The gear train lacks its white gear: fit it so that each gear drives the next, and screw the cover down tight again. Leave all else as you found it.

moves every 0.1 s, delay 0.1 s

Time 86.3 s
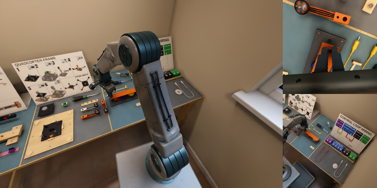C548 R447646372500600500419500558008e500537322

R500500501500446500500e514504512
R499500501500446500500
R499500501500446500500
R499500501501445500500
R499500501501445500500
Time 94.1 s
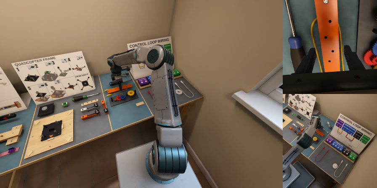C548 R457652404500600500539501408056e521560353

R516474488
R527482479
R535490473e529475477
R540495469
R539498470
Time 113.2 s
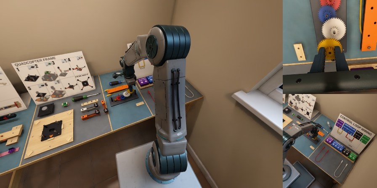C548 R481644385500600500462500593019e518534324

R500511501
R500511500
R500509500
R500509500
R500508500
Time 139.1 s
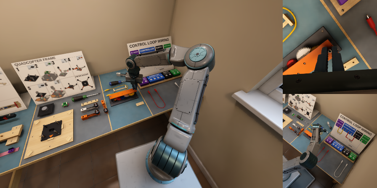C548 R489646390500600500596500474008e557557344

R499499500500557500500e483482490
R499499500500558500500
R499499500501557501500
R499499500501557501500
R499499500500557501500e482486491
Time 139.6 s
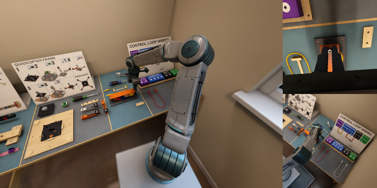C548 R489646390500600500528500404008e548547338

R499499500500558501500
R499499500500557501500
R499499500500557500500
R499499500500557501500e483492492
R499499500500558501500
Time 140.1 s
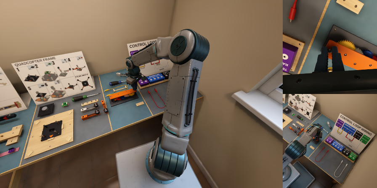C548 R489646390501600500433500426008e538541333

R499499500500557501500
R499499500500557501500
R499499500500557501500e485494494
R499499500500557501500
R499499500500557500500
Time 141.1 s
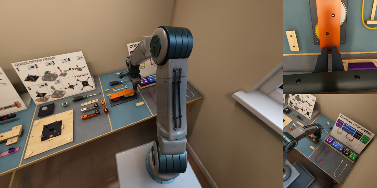C548 R489646390500600500475500597008e520535326

R499499500500557501500
R499499500500557500500
R499499500500545500500
R499499500500523500500
R499499500500507501500
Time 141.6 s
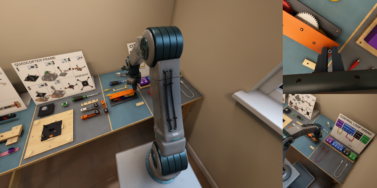C548 R489646390500600500552500585008e515535324

hold
hold
R499499500500476500510
R499499500500453500500e513500504
R500499500500442499500
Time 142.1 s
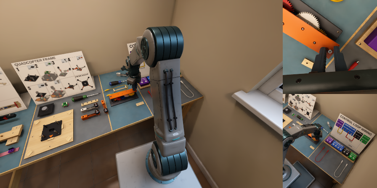C548 R489646390500600500536500593018e515535324

R501500500500442499500
R500500500500442500500
R501500500500443500500e518503506
R501501500500443499500
R500501499500443499500
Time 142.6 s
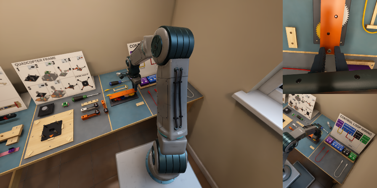C548 R489646390500600500439500579018e522535327

R500500499500442499500
R501499500500443500500e518505507
R501500500500443500500
R500501501500443499500
R500500500500442499500
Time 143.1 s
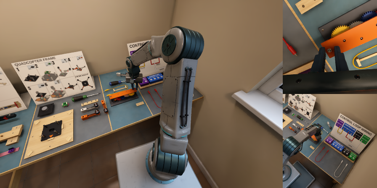C548 R489646390500600500401500489018e531537330

R500500500500443499500e518508509
R501500500500443499500
R500500500500443499500
R500500500500443499500
R500500500500443499500e521513510
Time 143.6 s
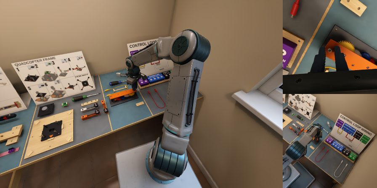C548 R489646390500600500458500409018e539541334

R500500500500442499500
R500500500500443500500
R500500500500443500500
R500501500500443499500e519517511
R500501500500443499500
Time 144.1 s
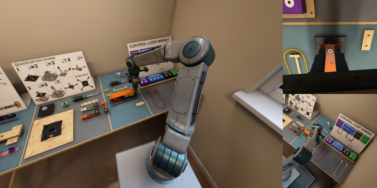C548 R489646390500600500555500417018e549548339

R500500500500443499500
R500500500500442499500e517520511
R500500500500446499500
R500500500500466500500
R500500500500487500500
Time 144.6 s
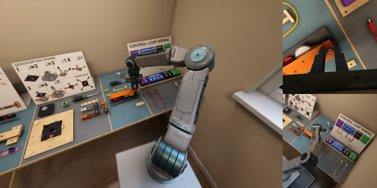C548 R489646390500600500600500499018e558558344

hold
R500500500500500500500
hold
R500499500500500500482
hold
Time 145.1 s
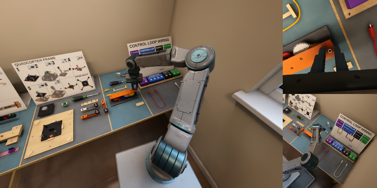C548 R489646390500600500600500504018e559558345

hold
hold
R500500500500512500500
R500500500500534501500
R499500500500551501500e487484492
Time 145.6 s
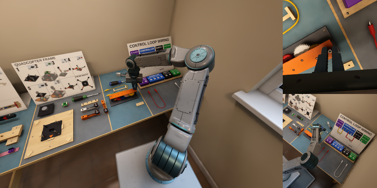C548 R489646390500600500600500492008e558558344

R499500499500557501500
R499500500500558500500
R499500500500558500500
R499499500500558501500e482485490
R499499500500558501500
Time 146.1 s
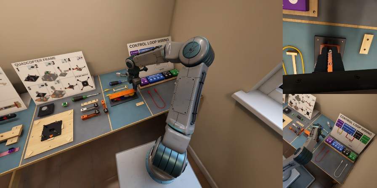C548 R489646390500600500546500411008e550549340

R499499500500558501500
R499499500500558500500
R499499500500557500500e482489492
R499499500500557501500
R499499500501558501500
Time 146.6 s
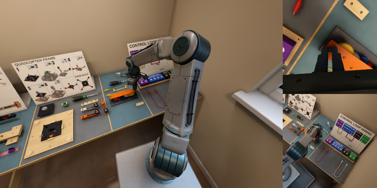C548 R489646390501600500448500415008e540542335

R499499501500558501500
R499499501500558501500
R499499501500558501500e485494493
R499499501501558500500
R499499500500557500500
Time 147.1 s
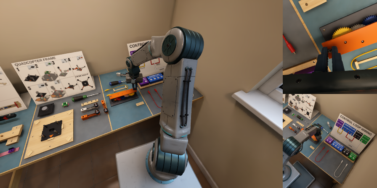C548 R489646390500600500400500502008e531538331

R499499500500557501500
R499499500501558501500
R499499500501558501500e487496494
R499499500500558501500
R499499500500558501500
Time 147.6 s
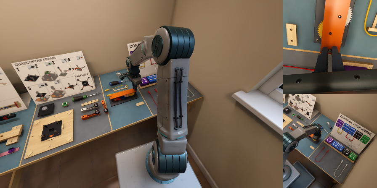C548 R489646390500600500450500586008e523536327

R499499500500558500500
R499499500500557500500
R499499500500557501500
R499499500500545501500e493499496
R499499500500524501500
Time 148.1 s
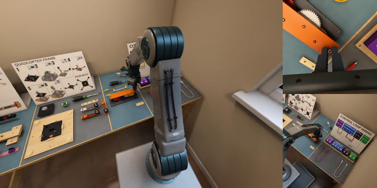C548 R489646390500600500547500588008e515535324

hold
hold
R499499500500477499510
R499499500500454499500
R500500499500442500500
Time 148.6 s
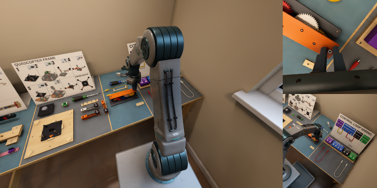C548 R489646390500600500540500591018e515535324

R501500500500441500500
R501500500500441500500e517502506
R500500500500442499500
R501501500500442499500
R500501499500442499500
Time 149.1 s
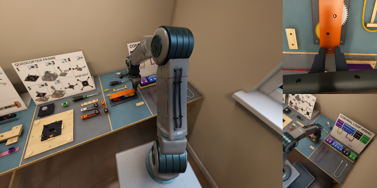C548 R489646390500600500442500581018e522535327

R500500500500442500500e518504507
R500499500499442500500
R501500500500442499500
R500501500500442499500
R500500500500443499500e519507508
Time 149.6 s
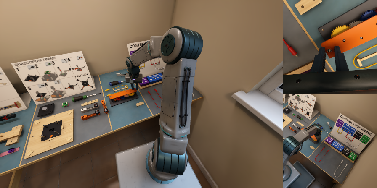C548 R489646390500600500400500491018e530537330

R500500500500443499500
R500500500500442500500
R500500500500442499500
R501500500500442499500e520512509
R500500500500442499500
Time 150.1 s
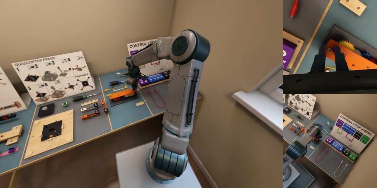C548 R489646390500600500456500410018e539541334

R500500500500443500500
R500500500500443499500
R500501500500442499500e520516512
R500500500500442499500
R501500500500442500500
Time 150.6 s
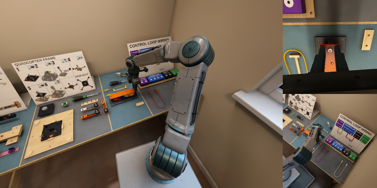C548 R489646390500600500555500416018e549548339

R500500500500442499500e518519511
R500500500500443499500
R500501500500447499500
R500500500500465500500
hold
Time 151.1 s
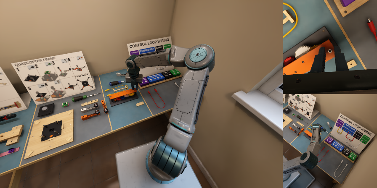C548 R489646390500600500600500499018e558557344

R500500500500498500500
hold
R499500500500500500482
R500500500
hold
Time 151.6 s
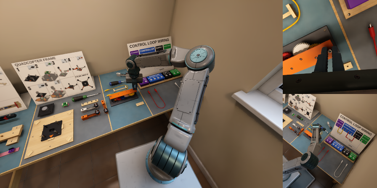C548 R489646390500600500600500504008e559558345

hold
R500500500500512500500
R500500500500534500500e492491495
R499500500500551501500
R499500500500557501500
R499499500500557501500
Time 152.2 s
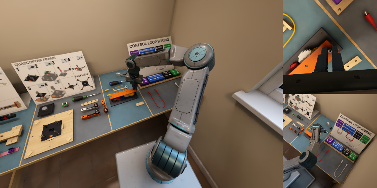C548 R489646390500600500593500464008e556555343

R499499500500557500500e482483490
R499499500500557500500
R499499500500558501500
R499499500500558501500
R499499500500557501500
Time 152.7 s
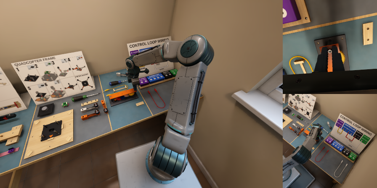C548 R489646390500600500518500402008e546546338

R499499500500557501500e482489492
R499499500500557501500
R499499501500558500500
R499499501500558500500
R499499501501557501500e484493492
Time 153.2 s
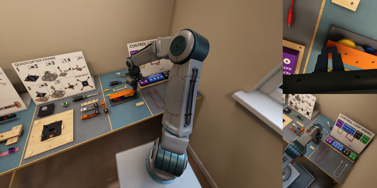C548 R489646390500600499425500434008e536540333

R499499501501557501500
R499499501501557501500
R499499501500558501500
R499499501500557501500
R499499501500557501500e486496495
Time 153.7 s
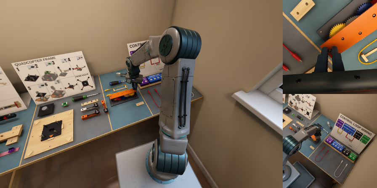C548 R489646390500600500405500530008e528537329

R499499501500557500500
R499499500500558500500
R499499500501558500500
R499499500501557501500e488498494
R499499500500557501500
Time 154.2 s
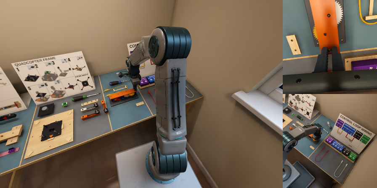C548 R489647390500600500476500597008e519535326

R500499500500557501500
R500499500500545500500
R500499500500524500500
hold
hold
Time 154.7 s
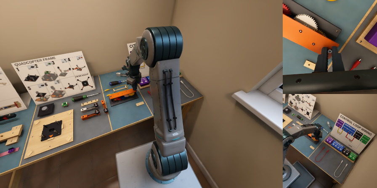C548 R489646390500600500554500584008e514535324

hold
R499499500500477500510
R499499500500454500509e513500504
R500500499500443500500
R501501500500443499500
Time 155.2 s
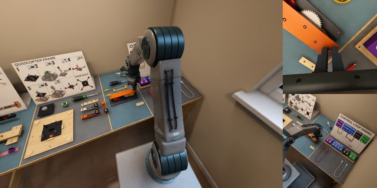C548 R488646390500600500527500596003e516535325

R500501500500442499500
R500501500500442500500e517503506
R501500500500443500500
R501500500500443499500
R500500500500442499500
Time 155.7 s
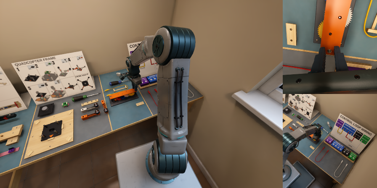C548 R489646390500600500432500573017e524536327

R500500500500442499500e518505508
R501500500500443499500
R500500500500443499500
R500500500499443499500
R500500500499443499500
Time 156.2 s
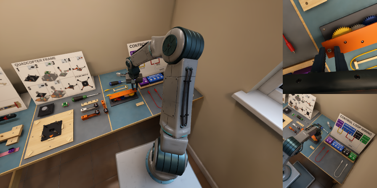C548 R489646390500600500402500479017e532538331

R500500500500443500500e520510509
R500500500500442500500
R501500500500442499500
R500500500500443499500
R500500500500443499500e520514510
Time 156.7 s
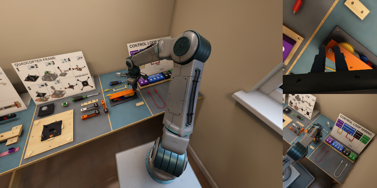C548 R489646390500600500467500406017e541543335

R500501500500443500500
R500501500500443500500
R500500500500442499500
R500500500500442499500e519518511
R500500500500443500500
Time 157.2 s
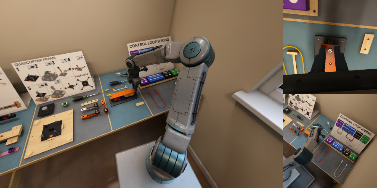C548 R489646390500600500563500423017e551550340

R500500500500443500500
R500500500500446499500e515519510
R500500500500465499500
hold
R500500499500498500500
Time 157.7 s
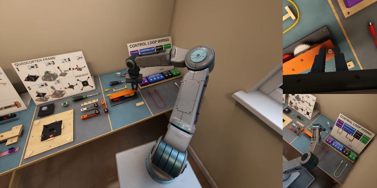C548 R489646390500600500600500502017e559559345

hold
R500500500500500500483
hold
hold
hold
